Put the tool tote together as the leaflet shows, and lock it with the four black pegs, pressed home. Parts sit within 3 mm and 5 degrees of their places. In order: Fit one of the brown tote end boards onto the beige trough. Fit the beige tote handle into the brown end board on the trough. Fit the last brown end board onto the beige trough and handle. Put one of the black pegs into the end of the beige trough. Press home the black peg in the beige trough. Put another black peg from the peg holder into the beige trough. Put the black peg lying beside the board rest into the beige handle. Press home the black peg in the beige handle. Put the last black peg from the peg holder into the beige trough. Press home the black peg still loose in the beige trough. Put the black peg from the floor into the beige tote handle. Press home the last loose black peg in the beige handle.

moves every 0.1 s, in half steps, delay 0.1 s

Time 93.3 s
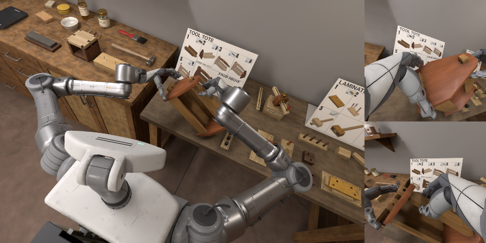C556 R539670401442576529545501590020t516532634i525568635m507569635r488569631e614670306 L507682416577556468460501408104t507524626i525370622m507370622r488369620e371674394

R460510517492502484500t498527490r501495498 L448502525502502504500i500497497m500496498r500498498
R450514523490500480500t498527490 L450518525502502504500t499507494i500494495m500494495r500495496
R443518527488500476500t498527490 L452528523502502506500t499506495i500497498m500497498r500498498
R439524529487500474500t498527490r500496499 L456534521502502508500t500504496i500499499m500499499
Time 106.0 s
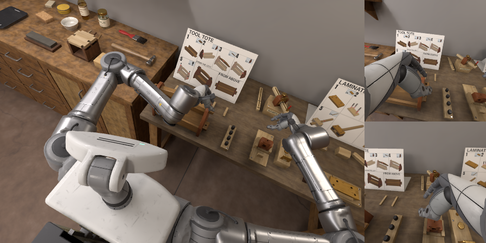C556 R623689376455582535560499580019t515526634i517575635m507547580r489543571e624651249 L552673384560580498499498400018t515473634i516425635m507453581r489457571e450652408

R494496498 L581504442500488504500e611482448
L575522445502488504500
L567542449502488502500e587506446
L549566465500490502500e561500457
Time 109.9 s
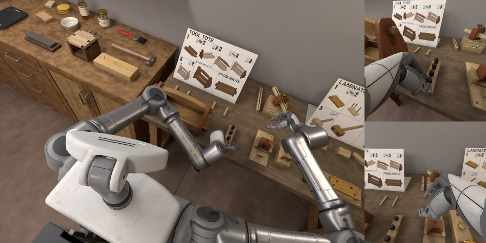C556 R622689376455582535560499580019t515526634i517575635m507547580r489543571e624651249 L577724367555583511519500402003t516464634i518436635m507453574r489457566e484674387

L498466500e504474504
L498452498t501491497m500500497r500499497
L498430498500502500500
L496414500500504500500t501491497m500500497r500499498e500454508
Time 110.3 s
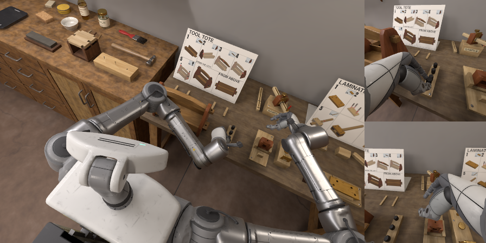C556 R622689376455582535560499580019t515526634i517575635m507547580r489543571e624651249 L578718367555583511519500402003t516463634i518436635m507453572r489456563e485670388

L496404500500504500500e500442508
L496398500500504500500t501491497m500499498r500498499e500442506
L498398500500504500500e500444504
L498398500500504500500e498438502
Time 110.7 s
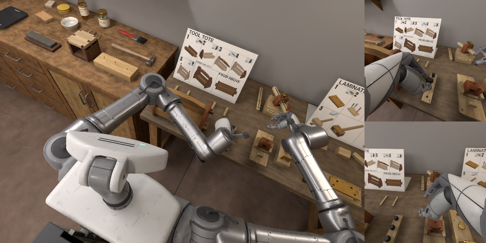C556 R622689376455582535560499580019t515526634i517575635m507547580r489543571e624651249 L577696367555583509516500401003t516463634i518436635m507452568r489454560e484658390

R484502498500504500500 L488400504500506500500e484412508
R466512495498510500500 L474404513500508500500e466414517
R444522493498518500500 L453424529500510500500e445448531
R424530493500524500500 L433454543500512500500e423482547
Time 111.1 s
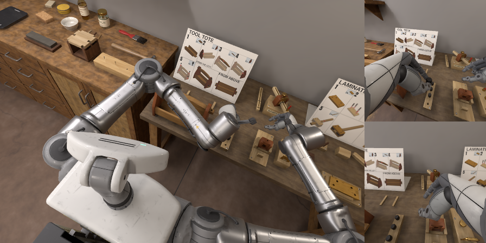C556 R620690376456582535562500578019t515526634i517575635m507547580r489543571e624652249 L576677368556583507512500401003t516463633i518436635m507451568r489453560e480641392

R414536494500528500500 L421478552500512500500e409502552
R412538494500530500500 L417492556500512500500e399508550
R410538492500530500500 L415500554500512502500
R408538492500530500500 L415500552500512502500
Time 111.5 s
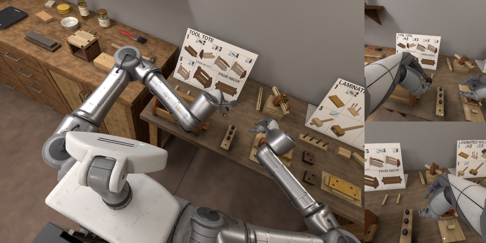C556 R602698375465583544578500563019t515526634i517575635m507547580r489543571e624661250 L559668379556583502502501400003t516463633i518436635m507451568r489453560e460639403

R418544494500526500500 L415500552498512500500
R430556497498522500500 L415500554498512500500
R450568497498516500500 L415500554500510500500
R476578498e482564516 L415498552500510500500
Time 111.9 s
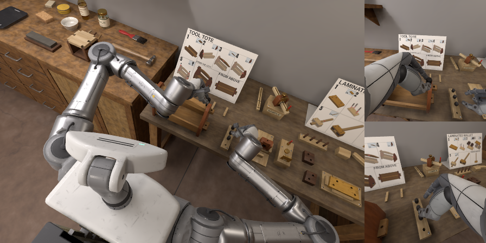C556 R586708374475582551589499545019t515526634i517575635m507547580r489543571e622679262 L541669391556583496493500400003t516463633i518436635m507451568r489453560e435643410

R492570498e488542498 L415498552500512500500
R498550496t500499500 L415498552500512502500
R498532498t500502501i499496500 L415498554500512502500
R498520498t501506501i500493500 L415498556500512500500
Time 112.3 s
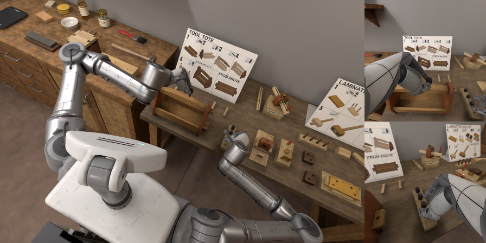C556 R583722374476583551590500543019t515526634i517575635m507547580r489543571e619690263 L522669403555583491484500401003t516463633i518436635m507451568r489453560e407646409

R498510500t501509500i500490500 L415498556500512500500
R498504500t501508500i500494500 L415498556500512500500
Ri501494500 L415498556500512500500
Rt500501500i500499500 L417498554500510500500t501490498i501510497
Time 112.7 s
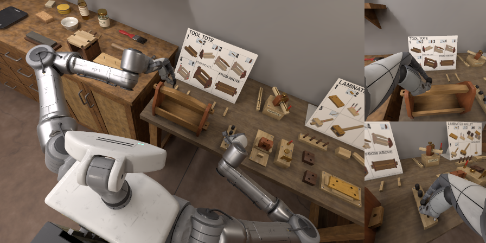C556 R583726374476583551590500543007t516534634i517567636m507547580r489543571e619692262 L504669415554583486475500403003t516463633i518436635m507451568r489453560e382646401

Rt500503498i501494498 L417500552500510500500e421476446
Rt500508497i501490497m500500497r500500497 L417506552500512500500
R500492498t501511497i502488496 L427526547500512500500
R498482498t501511497m500500496r500500497 L441554537500512500500t500492498i501507498
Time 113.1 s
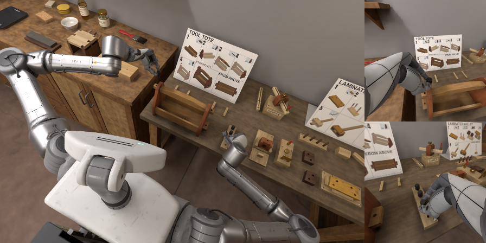C556 R583726374476583551590500543005t516534634i517565636m507547580r489543571e619692262 L488669426552583482468500405003t516463634i517436635m507452567r489453560e364642389

R498476498t501511497m500500497r500500497 L462578523500510500500t500496499
R500500498t501511497m500500497r500500497 L504492496500498500500t499506502i499494502m500501513r500503511
Rt501511497m500500497r500501497 Lt499501501i499499501m500501512
Lt500496499i501504499m500500506r500501505
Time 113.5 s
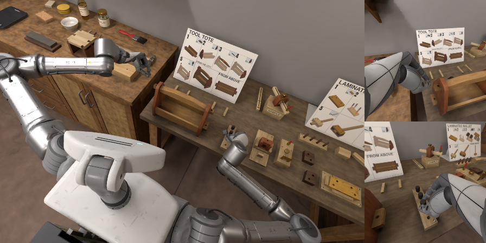C556 R582724374476583551590500543004t516535634i517564635m507547575r489543566e619691263 L478677432552583478462500408000t517457633i518442634m507453571r489455563e359643385

Rt501511497m500500497r500501497 Lt500492497i501507497m500500497r500500497
L498498498t500494498r500500497
Rt501511497m500500497r500501497 Lt499505501i499494501m499500504r500501504
Li499494502m499501504
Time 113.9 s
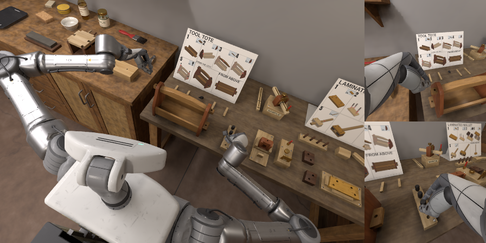C556 R583724374476583551590500543004t516535634i517564635m507547571r489545563e619691263 L479674431551583479463500407000t518456633i518443634m507453575r489456566e360642386

Rt501511497m500501497r500501498
Lm500500501
hold
hold
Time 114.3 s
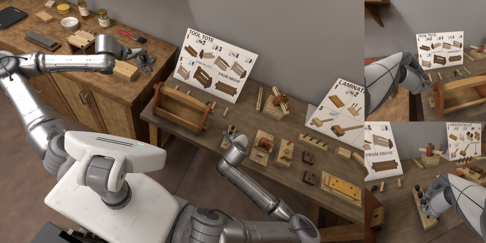C556 R583724374476583551590500543005t516535634i517564635m507548568r489546560e619691263 L480674431551583479463500407000t517461634i517437635m506454580r489457572e360642386

hold
hold
R500490498
R500480498
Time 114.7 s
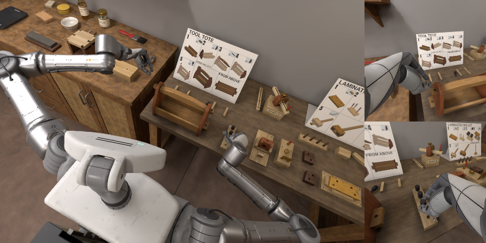C556 R583724374476583551590500543005t516535634i517564635m507548568r489546560e619691263 L479674431551583479463500407000t517461634i517437636m507453580r489457572e360642386

R498472498
R496470500500498500500
R486470508500492500500
R476470518500482500500
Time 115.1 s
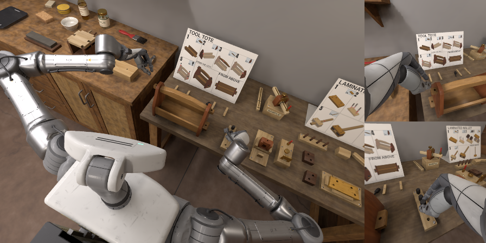C556 R582718374476583550590500544005t516535634i517564635m507548568r489546560e620689264 L479674431551583479463500407000t517461634i517437636m507453580r489457572e360642386

R466476525500474500500e506480524
R459484529500470500500e503484526
R457488533502466500500e501488526
R457488533502466500500
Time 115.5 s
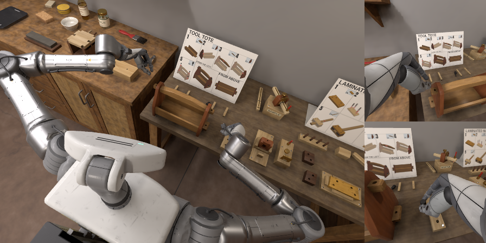C556 R574714380466583544579500561005t516535634i517564635m507548568r489546560e621685269 L479674431551583479463500407000t517461634i517437636m507453580r489457572e360642386

R457492531500466502500
R459498531500466502500
R459500533502466500500
R461502531502468500500
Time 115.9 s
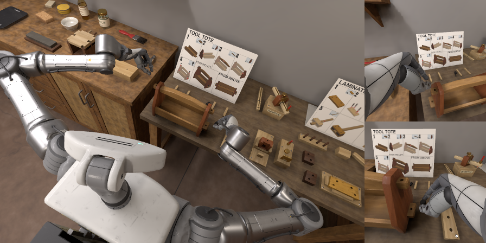C556 R564714387456583534561500579005t516535634i517564635m507548568r489546560e620683275 L479674431551583479463500407000t517461634i517437636m507453580r489457572e360642386

R468504525500474500500
R472506519500480500500
R480508512500488502500
R488508504
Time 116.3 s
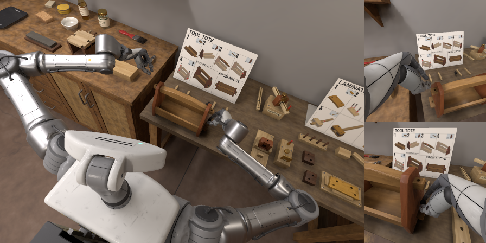C556 R557715392451583526547500589005t516535634i517564635m507548568r489546560e619683282 L479674431551583479463500407000t517461634i517437636m507453580r489457572e360642386

R494506500
R498502498502500500500
hold
hold
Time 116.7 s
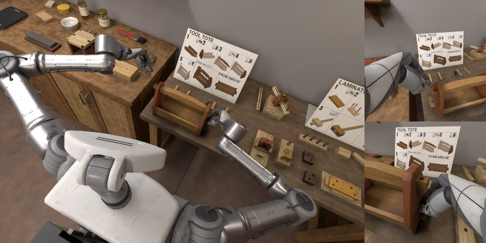C556 R556716393450583525545500589005t516535634i517564635m507548568r489546560e619684283 L479674431551583479463500407000t517461634i517437636m507453580r489457572e360642386

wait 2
R502498498
hold
R502498496
hold
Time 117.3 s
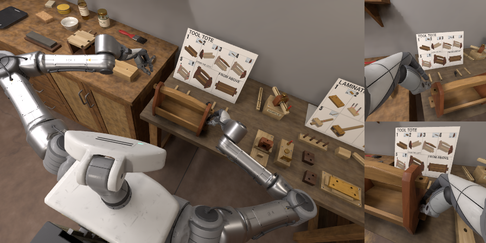C556 R556716393450583526545500589005t516535634i517564635m507548568r489546560e619684283 L479674431551583479463500407000t517461634i517437636m507453580r489457572e360642386

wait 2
R498498498
R496500498
R496502498
R498502498
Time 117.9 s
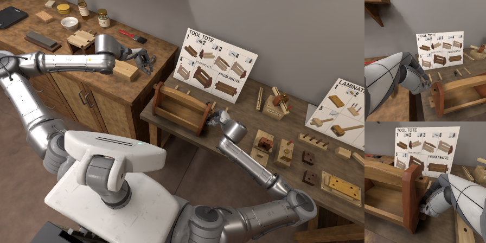C556 R556716393450583526545500589005t516535634i517564635m507548568r489546560e619684283 L479674431551583479463500407000t517461634i517437636m507453580r489457572e360642386

R500502498
R500502498
hold
R500502498
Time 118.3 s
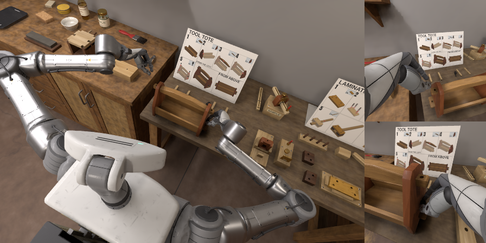C556 R556717393450583526545500589005t516535634i517564635m507548568r489546560e619685283 L479674431551583479463500407000t517461634i517437636m507453580r489457572e360642386

R500502498
R500502498
R500504498
R500506498
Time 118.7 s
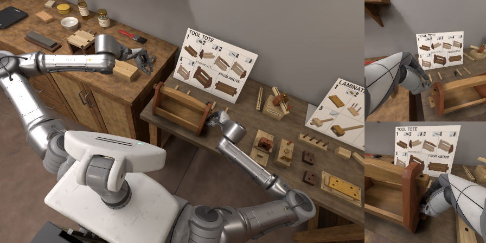C556 R556717393450583526545499589005t516535634i517564635m507548568r489546560e618685283 L479674431551583479463500407000t517461634i517437636m507453580r489457572e360642386

R500498498
hold
hold
hold
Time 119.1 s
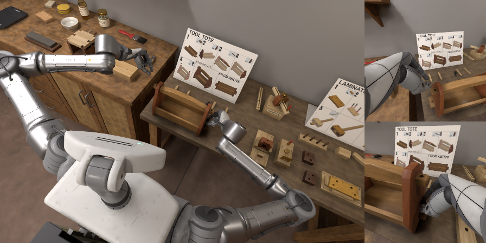C556 R556718393450583526545500589005t516535634i517564635m507548568r489546560e618685283 L479674431551583479463500407000t517461634i517437636m507453580r489457572e360642386

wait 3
R500500498
R500502498
hold
R500502498
Rt503511497i501490497r500501500
Rt503511497
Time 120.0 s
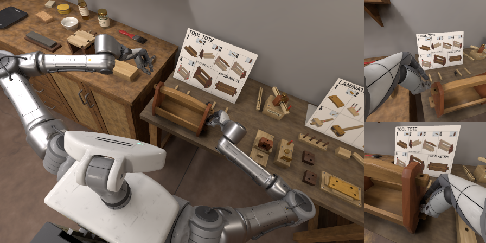C556 R556718393450583526545499589005t516535634i517564635m507548568r489546560e618685283 L479674431551583479463500407000t517461634i517437636m507453580r489457572e360642386

R500498498t503511497
Rt503511497
Rt503511497
R500496494t503511497
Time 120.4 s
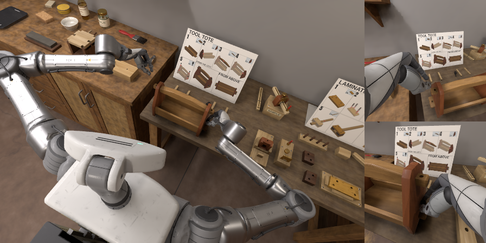C556 R556718393450583526545500589005t516535634i517564635m507548568r489547560e618685283 L479674431551583479463500407000t517461634i517437636m507453580r489457572e360642386

R498498494t503511497
R498500498t503511497
R500502500t503510497
R500502498t503510497
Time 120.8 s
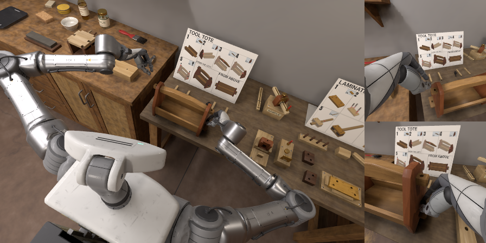C556 R555718393450583526545500589005t516536634i517564635m507548568r489547560e618685283 L479674431551583479463500407000t517461634i517437636m507453580r489457572e360642386

R500502498t503510497
R500502498t503510497
R500502498t503510497
R500502498t503510497
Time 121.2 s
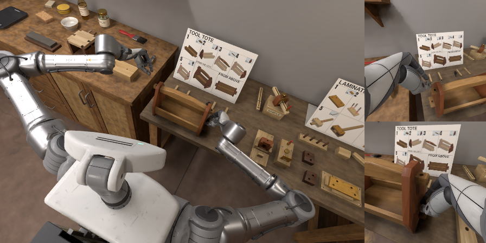C556 R556718393450583525545500589004t516536634i517565636m507548568r489547560e618686282 L479674431551583479463500407000t517461634i517437636m507453580r489457572e360642386

R500502498t503510497
R500502498t503510497
R500502498t503510497
Rt503510497
